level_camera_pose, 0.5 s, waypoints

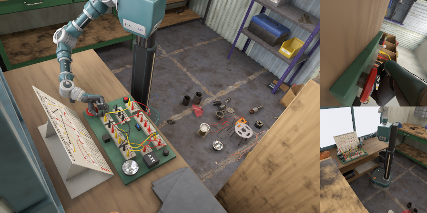R -158 954 764, 55 35 -76, 81 0 58, 0, tips 18 36 106, 19 56 107, 7 45 63, -10 43 56, -22 42 51. Base. Camera 1791, 10 74 67, 99 -14 0
R461739441555535424581500558000t500500500i500500500m500500500r500500500l500500500 B500500500

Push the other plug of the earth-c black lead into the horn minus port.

R461738441t501504498i501496498l501500500
